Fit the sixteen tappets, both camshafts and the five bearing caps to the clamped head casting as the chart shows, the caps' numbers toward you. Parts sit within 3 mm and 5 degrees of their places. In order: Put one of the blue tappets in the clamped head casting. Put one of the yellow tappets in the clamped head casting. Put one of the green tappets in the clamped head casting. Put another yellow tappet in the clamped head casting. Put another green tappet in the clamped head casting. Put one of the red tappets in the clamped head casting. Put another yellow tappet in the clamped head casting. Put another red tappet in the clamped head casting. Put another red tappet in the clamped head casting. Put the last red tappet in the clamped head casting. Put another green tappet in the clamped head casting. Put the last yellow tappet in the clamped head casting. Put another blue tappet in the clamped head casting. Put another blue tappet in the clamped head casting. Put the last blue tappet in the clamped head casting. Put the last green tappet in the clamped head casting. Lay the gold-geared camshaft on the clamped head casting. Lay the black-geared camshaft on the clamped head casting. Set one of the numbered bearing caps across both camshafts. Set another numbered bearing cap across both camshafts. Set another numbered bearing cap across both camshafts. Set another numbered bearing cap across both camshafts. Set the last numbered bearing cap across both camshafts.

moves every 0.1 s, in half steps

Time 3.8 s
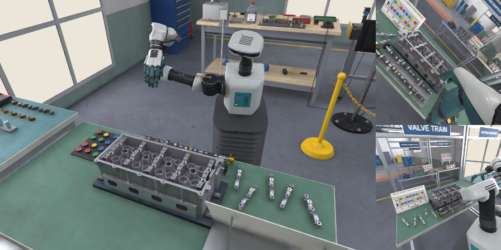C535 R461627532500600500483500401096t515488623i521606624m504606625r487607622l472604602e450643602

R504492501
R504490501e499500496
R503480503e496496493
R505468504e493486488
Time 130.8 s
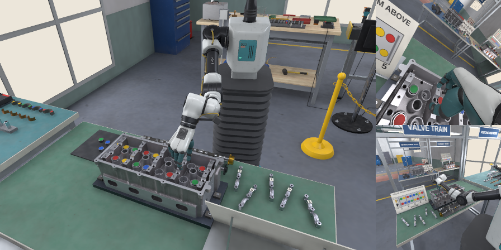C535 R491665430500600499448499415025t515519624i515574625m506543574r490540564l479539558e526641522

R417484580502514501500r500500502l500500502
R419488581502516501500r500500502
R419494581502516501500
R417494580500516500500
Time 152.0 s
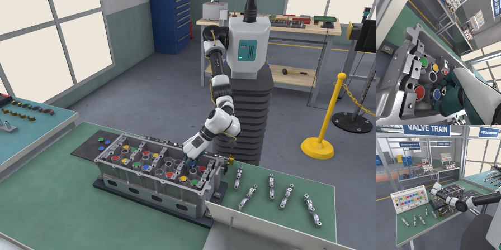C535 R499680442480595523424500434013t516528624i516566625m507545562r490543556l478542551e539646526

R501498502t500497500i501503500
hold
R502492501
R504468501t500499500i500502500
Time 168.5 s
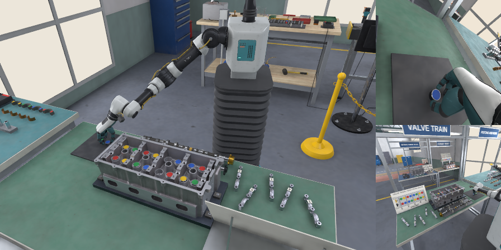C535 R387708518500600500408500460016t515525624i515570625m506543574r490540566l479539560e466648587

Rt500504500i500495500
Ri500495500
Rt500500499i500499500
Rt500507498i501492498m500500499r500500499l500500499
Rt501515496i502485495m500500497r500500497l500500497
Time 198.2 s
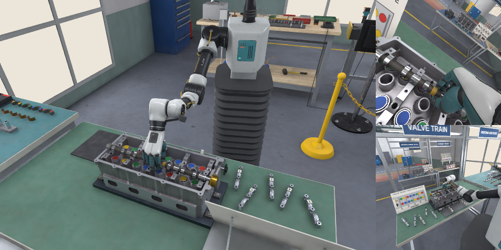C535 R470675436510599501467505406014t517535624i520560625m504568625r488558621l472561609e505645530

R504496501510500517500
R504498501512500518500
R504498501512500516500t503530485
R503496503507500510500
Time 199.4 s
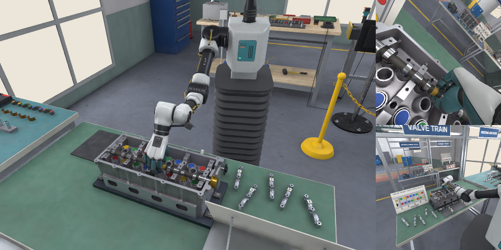C535 R470678436498600509467508406017t516534624i520561625m505570626r488561622l472562609e509642526

Rt500487500i500512499m500510499r500512500l500510500
Rt499480500i500518499m500513499r499519499l500513501
Rt499478500i500513500m500506499r499517499l500513500
Rt499483500i501505500m500498500r499512499l500508500
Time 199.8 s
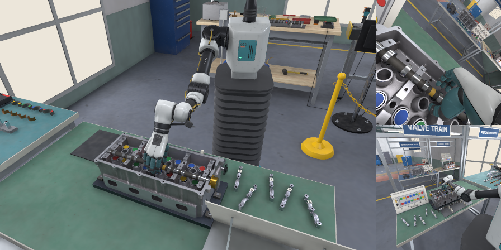C535 R469676436498600509466507406051t515514624i520578625m504581625r488579621l472576609e509642526

Rt499498500
Rt500504501l500502500
R503484503t500505501i500499501r499501500
R506452502r499498501
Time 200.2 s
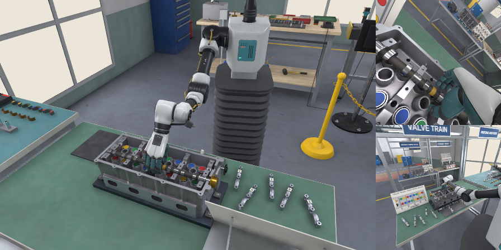C535 R470675436498600509466508406047t515516624i521577625m505577625r487583621l472579609e509642526

R508420509t500508500i500496500m500498500r500495501
R512400522498502499500t500501500i500499500m499500500
R518416547497502497500i500501500r500497500
R526452576497502497500
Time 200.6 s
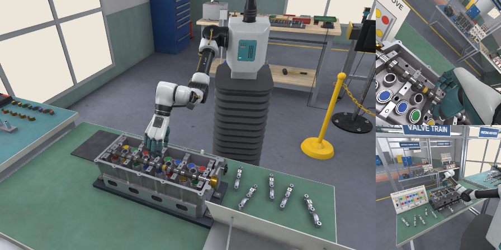C535 R472658442499600507465506406044t515518624i521576626m504577625r487578622l472579609e509641526

R532484599497502497500i500501500
R536496608497502495500
R537498610497502495500
R539500611497504495500
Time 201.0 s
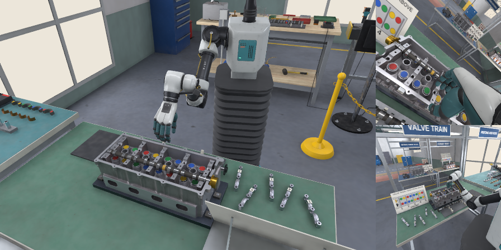C535 R479657464501600503464504407045t515517624i521577626m504577625r487578621l472579609e509656540

R538512607495504495500
R530540585495502495500
R520572560497502495500
R513596535497502495500
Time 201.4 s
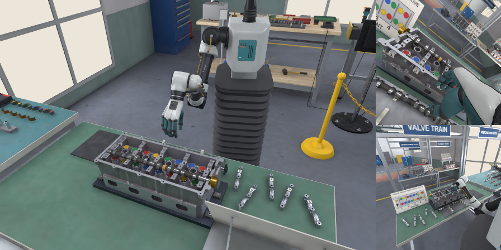C535 R485668479505600500462501408045t515517624i521577626m504577625r487578621l472579609e509668558

R507608519497502497500
R504610509497502497500
R503604505
R503584503498502499500
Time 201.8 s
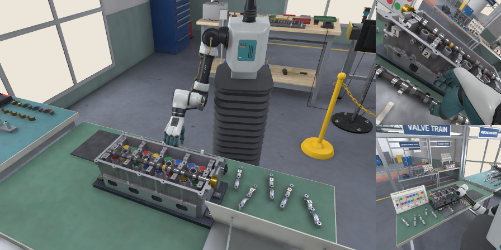C535 R485690481506600498461501408045t515517624i521577626m504577625r487578621l472579609e512674573

R504560501
R502528501
hold
hold
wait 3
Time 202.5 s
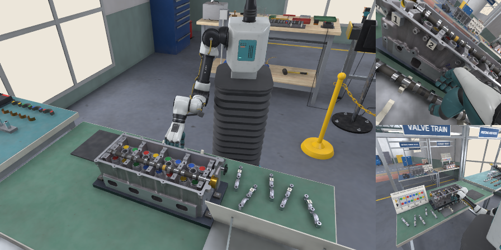C535 R485696481506600497460500408045t515517624i521577626m504577625r487578621l472579609e514675576

R502498499
hold
R502498499
hold
hold
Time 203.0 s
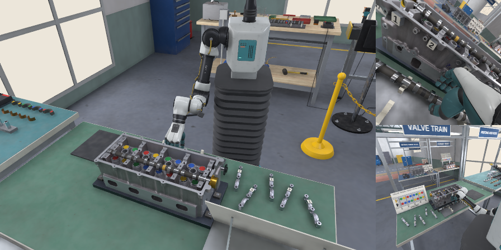C535 R485697481506600497460500408045t515517624i521577626m504577625r487578621l472579609e514675576

R502516501
R502532501
R502540501
R502532501
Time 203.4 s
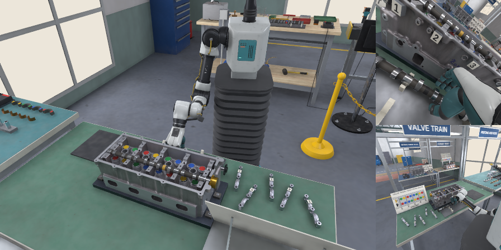C535 R485703481506600498460500408045t515517624i521577626m504577625r487578621l472579609e515676577

R502520501
hold
hold
hold
Rt500505500i500494500m500495500r500495500l500496500
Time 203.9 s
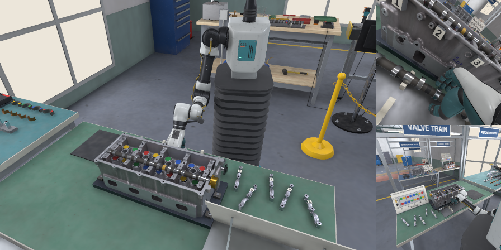C535 R485705481506600497460500408045t515517624i521577626m504577625r487577621l472579609e515676578

hold
Rt500505500i500494500m500495500r500495500l500496500
Rt500504500i500494500m500495500r500495500l500496500
Rt500504500i500494500m500495500r500495500l500496500
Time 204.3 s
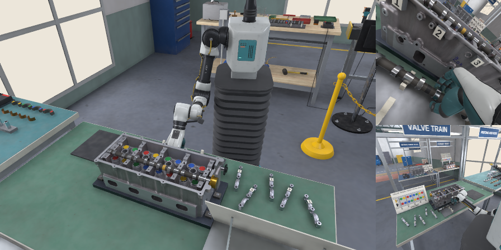C535 R485705481506600497460500408031t515523624i521568626m504570625r487570622l472573609e515676578

Rt500504500i500494500m500495500r500495500l500495500
Rt500504500i500494500m500495500r500495500l500495500
Rt500504500i500499500m500495500r500495500l500495500
Rt499500500m500495500r500495500l500495500
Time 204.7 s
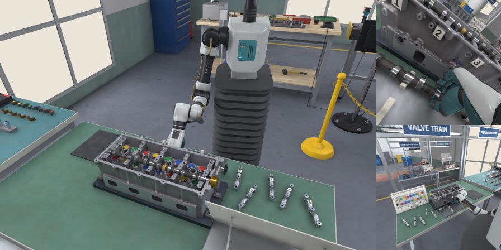C535 R485705481506600497460500408023t515526625i521565626m504563625r487564622l472567609e515676578

Rm500495500r500495500l500495500
Rm500494500r501500500l500494500
Rm500494500l500494500
Rt501509498i500494498m501498498r500498499l500495500
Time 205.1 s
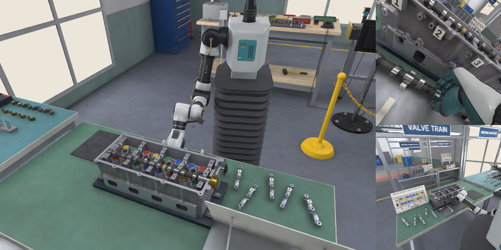C535 R485705481506600497460500408021t515526625i521565626m503559627r488563622l472560609e515676578

Rt502523493i499487496m501495496r500497499
R501496502t504534487i499481494m501492495r500496499l501497499
Rt504536485i499481493m500490496r500495498
Ri499480493m500490496l501496499
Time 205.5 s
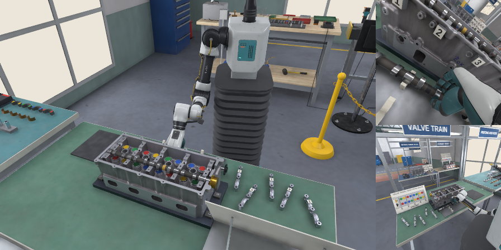C535 R485706481506600498460500408016t515529624i521562625m504558625r487562621l472559609e515676578

Rl500497499
hold
hold
hold
hold
Rt506535485i500483494
Rr501496499
hold
hold
hold
Rt505534485
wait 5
R502490501
hold
hold
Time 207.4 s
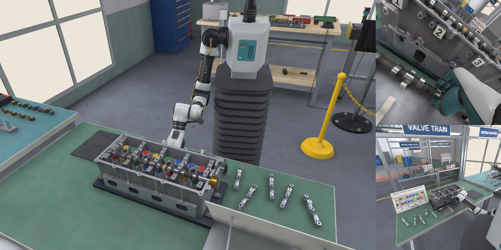C535 R485706481506600498461500408016t516529624i522562626m504558625r488562621l472559609e515676578

R502482501500494500500
R504474501500486500500
R502466501502484501500
R502458501502486501500
